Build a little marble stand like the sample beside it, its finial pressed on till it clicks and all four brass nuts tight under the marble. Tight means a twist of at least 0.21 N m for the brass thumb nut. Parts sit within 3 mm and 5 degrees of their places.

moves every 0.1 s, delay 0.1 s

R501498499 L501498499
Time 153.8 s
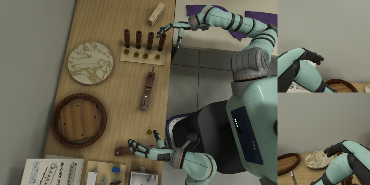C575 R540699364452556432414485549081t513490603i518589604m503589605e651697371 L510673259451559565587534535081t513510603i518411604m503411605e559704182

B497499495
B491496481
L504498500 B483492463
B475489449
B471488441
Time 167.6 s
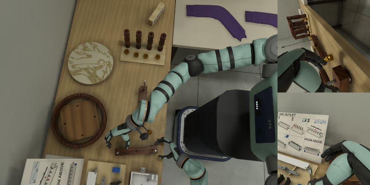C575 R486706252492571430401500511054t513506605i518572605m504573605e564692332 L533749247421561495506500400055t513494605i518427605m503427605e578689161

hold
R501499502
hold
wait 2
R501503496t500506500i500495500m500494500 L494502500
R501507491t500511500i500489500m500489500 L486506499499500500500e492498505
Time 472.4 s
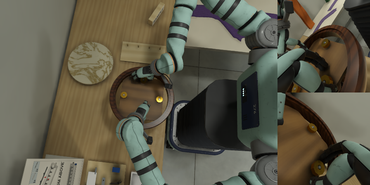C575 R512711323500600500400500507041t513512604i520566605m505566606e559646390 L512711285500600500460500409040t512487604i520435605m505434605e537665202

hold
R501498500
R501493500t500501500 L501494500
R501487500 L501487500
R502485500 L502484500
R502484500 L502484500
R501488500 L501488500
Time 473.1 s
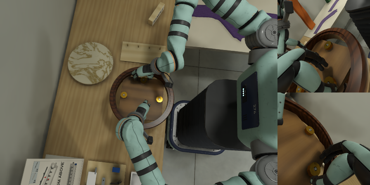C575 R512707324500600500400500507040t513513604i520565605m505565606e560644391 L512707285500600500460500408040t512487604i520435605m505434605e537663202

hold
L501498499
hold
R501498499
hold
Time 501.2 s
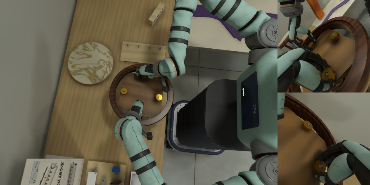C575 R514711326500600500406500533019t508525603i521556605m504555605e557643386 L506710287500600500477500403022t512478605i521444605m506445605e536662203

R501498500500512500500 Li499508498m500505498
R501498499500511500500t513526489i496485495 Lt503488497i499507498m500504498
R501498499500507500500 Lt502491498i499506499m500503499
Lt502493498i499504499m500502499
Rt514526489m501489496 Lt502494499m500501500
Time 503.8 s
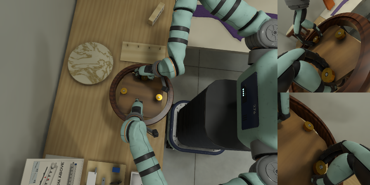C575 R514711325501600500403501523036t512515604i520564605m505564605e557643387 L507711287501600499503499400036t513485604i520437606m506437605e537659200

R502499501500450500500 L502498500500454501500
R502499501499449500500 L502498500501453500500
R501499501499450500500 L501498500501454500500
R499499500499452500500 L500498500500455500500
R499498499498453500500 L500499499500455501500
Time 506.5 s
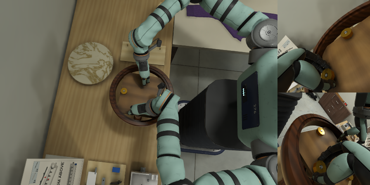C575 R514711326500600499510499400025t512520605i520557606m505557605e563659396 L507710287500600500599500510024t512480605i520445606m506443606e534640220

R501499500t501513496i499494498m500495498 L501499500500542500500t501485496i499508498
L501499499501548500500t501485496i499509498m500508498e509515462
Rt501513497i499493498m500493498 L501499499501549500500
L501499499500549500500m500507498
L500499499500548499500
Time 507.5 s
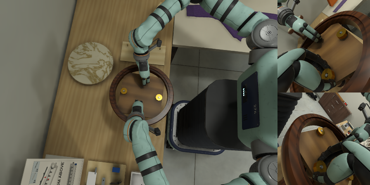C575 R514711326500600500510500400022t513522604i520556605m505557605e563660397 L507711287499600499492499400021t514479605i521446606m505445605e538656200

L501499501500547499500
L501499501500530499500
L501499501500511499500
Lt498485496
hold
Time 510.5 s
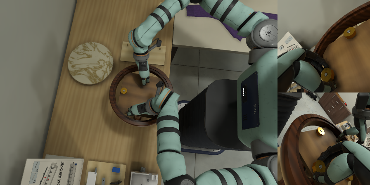C575 R514711326500600499510499400022t511522605i521557606m505556605e563659396 L506711287500600500598500520029t513482604i520440605m505441605e534637223

Rt503504499 L501499499500517500500t500499500i500499500m500500499
Rt503503499 L501499500500530500500t500494498i500500499m500501498
Rt503505499 L501499500500542500500t500489496i499502498m500503497e505517462
Rt503509498i499494498m500496499 L501499499501547500500t500488497i499504499m500505498
Rt503514497i499492498m500494499 L500499500501549500500t500487497i499506499m500507498
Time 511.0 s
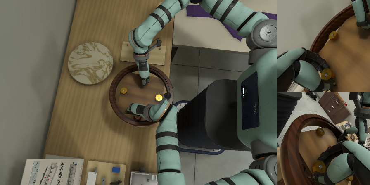C575 R514711326500600499510499400022t511521604i520556606m505556605e563659396 L506711287501600499594499467023t514478604i520443605m505443605e535643211

Rt503515496m500494498 L500498500500549500500t500488497
L501498500500549500500
Rt504513497 L500499500501547500500t499488497
Rt504512497m500495498 L500499500502545500500
Rt504511498 L500498501501545500500
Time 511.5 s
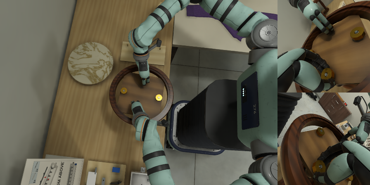C575 R514711326500600499510499400021t511522604i521556606m505556605e563659397 L506711287500600499531499405022t514478604i520443605m505444605e539648199

Ri498493498m500496499 L500499501500547499500
Rt504510498 L501499501500549499500
Rt503509498i499494498 L502499501501549499500
Rt503508498i499495499m500497499 L502499501501534499500
L502498502500514500500
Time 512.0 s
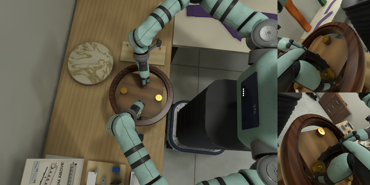C575 R514711326500600500510500400022t511522605i520556605m505556605e563659397 L506711287500600500446500416022t514478604i520444605m505444605e534661209

Rt503510498i499494499 L502498501
Rt503512497i499492498m500495498 Lt497487497
Rt503513497 Lt497489497i500504499m500505499
Rt503512497m500495499 L501499501500499500500t499495499i500502500m500502500
L501499501500498500500t501500500i500499500m500499500
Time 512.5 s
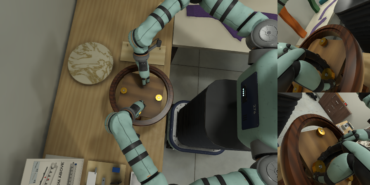C575 R514711326500600500510500400021t511522604i520556606m506556605e563659397 L506711287500600500441500419022t514479604i520444605m505444605e534662212

L502499501500491500500t501501500
L501499501500481500500t500501500i499498500m500498500e504494486
Rt504510498i499494499m500496499 L501499500500469500500t500501500i500497500m500497500
Rt503509498 L501498499500458500500t500503500i500496500m500496500
Rm500497499 L502498499500453500500t500504500i500495500m500495500
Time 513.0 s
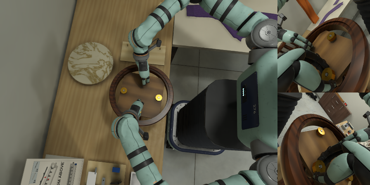C575 R514711326500600499510499400022t512522604i521556606m506556605e563659397 L506711288500600499476499403028t514482605i520441605m505442605e535659206

Rt503507499 L502498500500453500500t499504500m500496500
Rt503506499i499495499m500498499 L502498500501453501500t499502500m500497500
Rm500498499 L502498500501454501500
Rt501503500 L502498500500455500500
Rt500502500i500498500m500499500 L501498500500453500500
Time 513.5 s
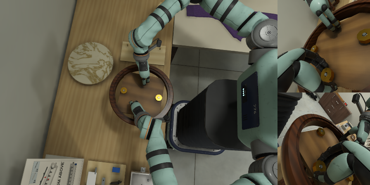C575 R514711326500600500510500400018t512524604i520554606m506555605e563660397 L506711287501600499561499420036t513485605i520437605m505437605e539644200

Rt500502500 L500498500500452501500
Ri500498499 L501498501500452501500
Rt501502499 L501498501499452501500e492485544
Rm500499500 L501499500498452501500
Rm500498500 L501498500498465501500
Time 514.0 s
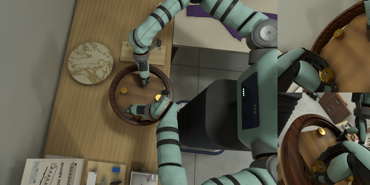C575 R514711326500600500510500400020t511523604i520555605m506555605e563659396 L506711287501600501600499500036t513485605i520437605m505437605e535638215

L501497500499485501500
Rt502505500i499496500m500497499
Rt502506499i499495499m499495498 L501499499499500500500
Rt502507499
Rt501505499i499496499m500497499 Lt500498500
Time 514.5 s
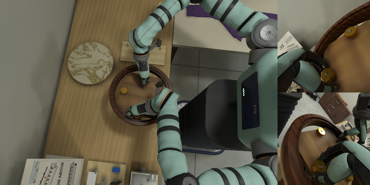C575 R514711326500600500510500400021t511522605i520555606m505556606e563659396 L506711287500600500598500522036t513485605i520437605m505437605e535635225

L501498500500501500500t500493500i500506500m500506500
Rt501504499i499496499m500498499 L501498500500502500500t500487500i500511500m500512500
L501498500500507500500i500512500m500512500
L501499500500515500500t500496499i500501499m500501499
Rt502504499 L501499500500526500500t500492497i500500499m500501498
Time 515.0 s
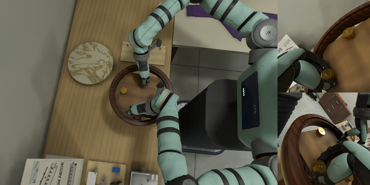C575 R514711326500600500510500400022t511522604i520557606m505557606e563659396 L506711288500600500599500513022t513479606i520444606m505443606e535635223

Rt502506499i499495499m500496499 L501499500500539500500t501486495i499503498m500504497
Rt502508499i499494499 L501499499500547500500t500487496e506517460
Rt502511498i499492498m500494498 L500499499501548500500t500487497i499506499m500507498
L500499499501548500500t499488497
R501499500t502509498i499494498m500496499 L500499499501546500500
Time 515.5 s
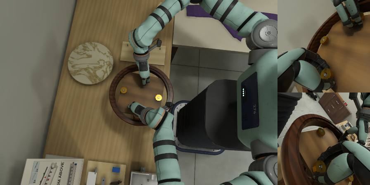C575 R514711326500600500510500400022t511522605i520556606m505556605e563660397 L506711288501600499579499439021t514477604i520444605m505443605e537643206

Rt502506499i499495499m500497500 L500499500501544500500
Rm500498500 L499499500501544500500
Rt502505499i499496499 L499499501501545500500
Rt502504499 L500499501501547500500
L501499501500548499500
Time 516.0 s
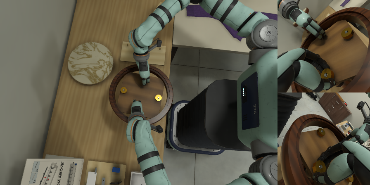C575 R514711326500600500510500400022t511521605i520556606m505556606e563660396 L506711287500600499505499400021t515477605i520444605m505443605e538651200

L501499501500549499500t498487496m500505498
L502499502501543499500
L502499502501524500500
Rt501506499 L502498502500508500500
Rt501507499
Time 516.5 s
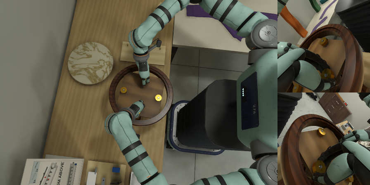C575 R514711326500600500510500400023t512521605i520556606m505556606e563660397 L506711287500600500441500419021t515478604i520445605m505444604e534661212

Rm500498499 Lt497486496i500504499m500504499
L502499502500499500500t498491498i500502499m500503499
Rt501506499 L502499502500498500500t499498500i500501500m500501500
L502498502500494500500t500501500i500499500m500499500
L502498501500485500500t500501500i500498500m500498500e502495491
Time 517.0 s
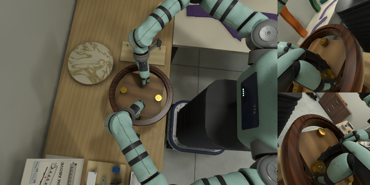C575 R514711326500600500510500400022t511521605i520556606m505556606e563660397 L506711288500600500443500418023t515480605i520445605m505444605e533661212

L501499501500474500500t500501500i500497500m500497500
L501499500500461500500t500501499i500497500m500497500
L501499499500451500500t500504499i500495500m500495500
L501498499500450500500t499504499i500495500e508467485
Rm500498499 L502498500500453500500t499503500
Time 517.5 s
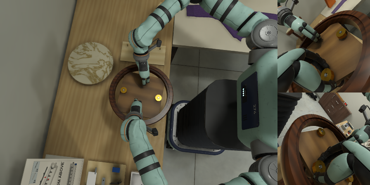C575 R514711326500600500510500400020t511523604i520555605m505555605e563660397 L506711288500600499508499400031t514483604i520440605m505439605e537654202

Rt502503500i500498500 L502498500501456500500t499500500
Rt502503500 L502498500501457500500
Rt502501500m500499500 L502498500500455501500
L501498500500451501500
L501498501500448501500
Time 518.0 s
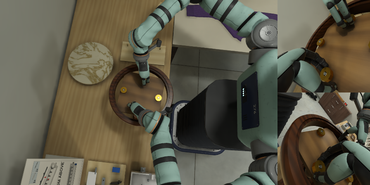C575 R514711326500600500510500400020t511523605i520555606m505555605e563660396 L506711287501600500581499442035t513484604i520437605m505437605e538640204

L501498501499447501500e492484547
L501498500498457501500
L501498500498478501500
hold
L501498499
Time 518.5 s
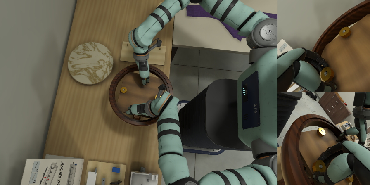C575 R514711326500600499510499400021t511522605i520556606m505556606e563659396 L506711288500600500600500508035t513484604i520437605m505437605e535634222

hold
hold
L500499501t499498500i500501500m500501500
L499499501500499500500t499493500i500507500m500507500
L500498500t500497501i500504501m500503501
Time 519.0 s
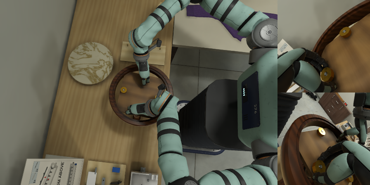C575 R514711326500600499510500400022t511521605i520556606m505556606e563659396 L506711288500600500600500508033t513484604i520438605m505438605e535634223

Lt501492499i500503500m500503500
Lt502483495i499507498m500507497
L501499499500501500500t503472490i498514496m500514495
L501498499500507500500t503473490i498514496
L500498500500514501500i498514496
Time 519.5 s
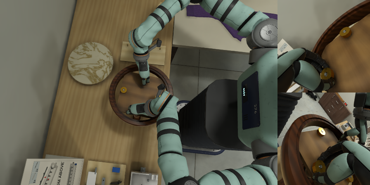C575 R514711326500600499510499400022t511521605i520556606m505556606e563659396 L506711288500600500600500506021t513477604i520443605m505443604e535634223

L500498500500517501500t502474489m500512495
L501498500500517500500
L501498500501517500500
L501498500501517500500
L501498500500517500500
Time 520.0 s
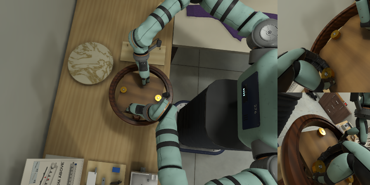C575 R514711326500600500510500400023t511521605i520556606m505556606e563659396 L505711288500600500597500475020t515476604i519443605m505444605e536637214

L501498500500516500500
L501498501500510500500t499474489
hold
hold
L502498501500499500500t498480493i499511497m500509497
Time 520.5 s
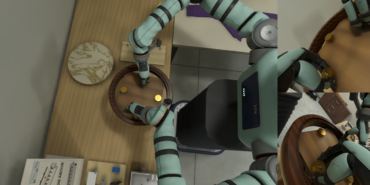C575 R514711326500600500510500400023t512521605i520556606m505555606e563659396 L505711287500600500590500457020t516476604i519443605m505444604e537639209

L502498501500495500500t499493498i500504499m500503499
L502498500500487500500t500501500i500499500m500499500
L502499500500478500500t500501500m500499500
L502499500500470500500t501502500i499498500m500499500e496489528
L502499500500468500500t501502500i499498500m500498500
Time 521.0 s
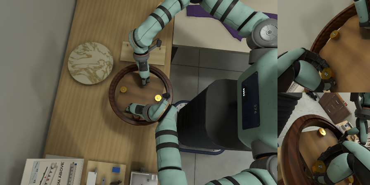C575 R514711326500600500510500400023t512521605i520556606m505555606e563659396 L505711288500600500598500481025t515478604i520441605m505441605e536638213

L501498500500479500500t500506500i500495500m500495500
Lt498506500m500494500
Li501498500m500496500
Lt498502500m500499500
Lt498497500i500503500m500503500
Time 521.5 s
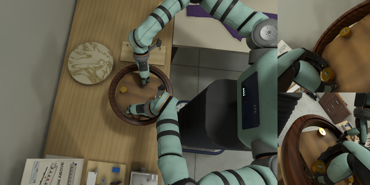C575 R514711326500600500510500400023t512521605i520556606m505556606e563659396 L505711288500600500600500506036t514484604i520436605m505435605e535634222

Lt499491500i500508500m500509500
Lt499497500i500504500m500504500
Lt500492499i500504499m500503499
Lt501484495i499508497m500507497
Lt502476492i498512497m500511496
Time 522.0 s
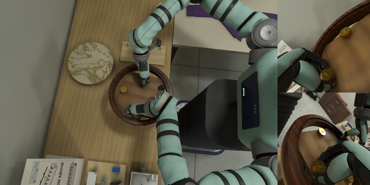C575 R514711326500600500510500400023t512521605i520556606m505556606e563659396 L505711288500600500600500506025t513478604i520441605m505441605e535634222

Lt501483495i499509498m500508498
L500498500500506501500t501482495i499510498m500509498
L499498500500514500500t501482494i499511497m500509497
L500498500500517500500t502480493
L501498500500517500500t501477491i498512496m500510496
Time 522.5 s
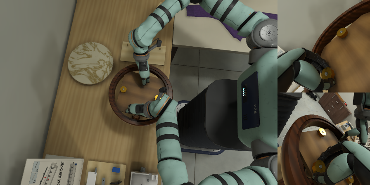C575 R514711326500600500510500400023t512521605i520556606m505556606e563659396 L505711288500600500600500493021t515477604i520443605m505443605e535635219

L501499500500517500500t500474490i498514496m499511496
L501498500500517500500
L501498500500517500500
L501498500501516500500t498475490
L501498500501510500500
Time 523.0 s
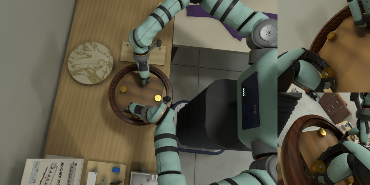C575 R514711326500600500510500400023t512521605i520556606m505555606e563659396 L505711288500600499592500461021t516476604i519442605m504444604e536639210

hold
L502498502500501500500t497475489m501509496
hold
hold
hold
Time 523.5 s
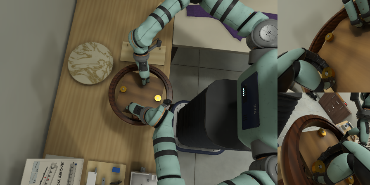C575 R514711326500600500510500400023t512520605i520556606m505555605e563659396 L504711287500600500590500456020t515476604i519442605m504444604e537640208

hold
R502499501 Lt497475490
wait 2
L502499501500499500500t498481493i499512497m500507497
L502499501500496500500t500493498i500504499m500502499
L502498501500487500500t501501500i500499500m500499500
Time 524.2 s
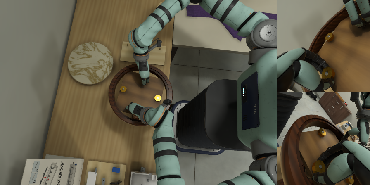C575 R514711326500600500510500400023t512520605i520556606m505555605e563659397 L504711287500600500590500457020t513476604i519442605m504444604e537640208

L502499501500477500500t501501500i500499500m500499500
L502499501500470500500t501502500i500498500m500499500
L502499500499468500500t501502500i500498500m500498500e496487533
Re499498499 L502499500499479500500t501506500i500495500m500496500
Lt500506500m501495500
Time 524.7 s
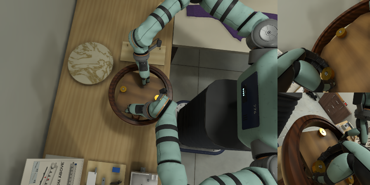C575 R514711326500600500510500400023t512520605i520556606m505555605e563660397 L505711288500600500600500498026t514479604i520439605m504441605e535636219

L501498499500498501500t499504500i500498500m501497500
Li500501500
hold
Lt499498501i500503500m500502501
Ri500497499 L500498500t500492501i501508500m500508501
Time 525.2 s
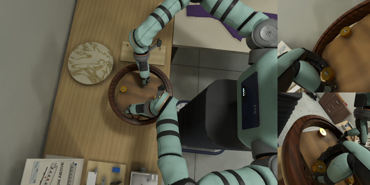C575 R514711326500600500510500400022t512521605i520556606m505555606e563659397 L505711288500600500600500505035t513484604i519437605m505437605e535635222

Lt500497500i501504500m500503500
Lt501491498i500505499m500504498
L501498500t501483495i499509498m500508497
Lt502480494i498511497m500509497
L501498500500501500500
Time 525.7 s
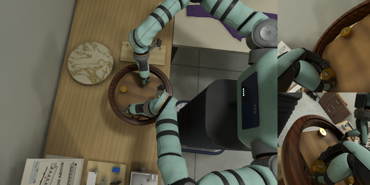C575 R514711326500600500510500400023t512521605i521556606m505556606e563659397 L504711288500600500600500505022t513477604i520443605m505443604e535635222

L501498500500507500500t502481494i498511497m500509497
L500498500500513500500
L500498500500516500500t501481494
L501498500500517500500t500478492i499512497m500509497
L502498501500517500500t499475490i499514496m500510496
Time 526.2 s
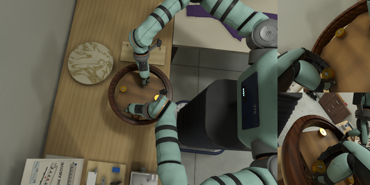C575 R514711326500600500510500400023t512521605i521556606m505555606e563659397 L504711288500600500599500485021t516477604i520443605m505444604e535637217

L502498501500518500500t499473488i498515495m500511495
R502498500 L501498500501518500500t498473489m500512495
L501498500501516500500t497474489
L501498501500510500500i499515495
hold
